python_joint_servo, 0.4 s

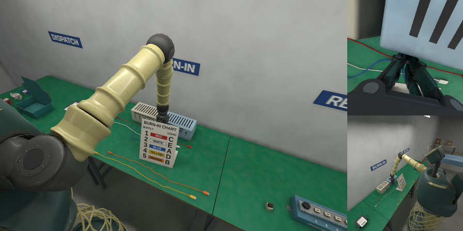R joints 114 23 2 95 -34 -20 30, 717 -409 62, 0 0 -100, -32 -95 0, 11. Torso joints 825. Base. Camera -126 -536 945, 76 4 -65, 10 -99 5
arm.servo_j([1.987, 0.410, 0.038, 1.660, -0.599, -0.356, 0.527])
arm.gripper.move(0.011)
torso.move(0.825)
base.move(0.000, 0.000, 0.000)

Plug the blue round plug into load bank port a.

arm.servo_j([1.979, 0.414, 0.046, 1.638, -0.596, -0.369, 0.520])
arm.gripper.move(0.000)
